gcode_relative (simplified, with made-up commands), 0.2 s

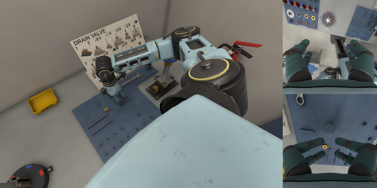R 413 -245 81, -2 -1 -100, -100 5 2, 21, tips 19 -18 109, 19 18 109, -19 18 109, -19 -18 109. L 394 240 580, 0 0 -100, 0 -100 0, 100, tips 19 58 131, 19 -58 131, -19 -58 131, -19 58 131. Base. Head -52 58. Camera 96 -55 668, 32 -42 -85, -79 -61 0

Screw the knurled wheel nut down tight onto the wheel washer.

T1 G91 G1 X10.1 Y20.5 Z-22.9 A0.3 B0.0 C0.4 S21.2
T2 G91 G1 X0.1 Y0.3 Z-0.1 A0.0 B0.0 C0.0 S99.6
